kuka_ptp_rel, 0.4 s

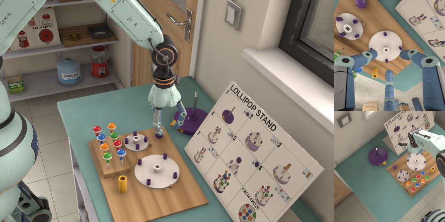R joints 18 31 103 -5 38 63, 485 -182 176, 5 -10 -99, 21 -97 11, 50, tips 0 -35 147, 28 16 147, -28 16 147. Torso joints 320. Base. Camera 114 -968 911, 34 71 -61, 92 -38 6

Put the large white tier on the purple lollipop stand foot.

PTP_REL {A1 5.63, A2 8.71, A3 -1.11, A4 6.82, A5 -3.84, A6 -12.29}
GRIP(40.1)
SET_thumb({thumb_x 0.0, thumb_y -0.2, thumb_z 0.0})
SET_index({index_x -0.4, index_y -0.7, index_z 0.2})
SET_middle({middle_x 0.4, middle_y -0.7, middle_z 0.2})
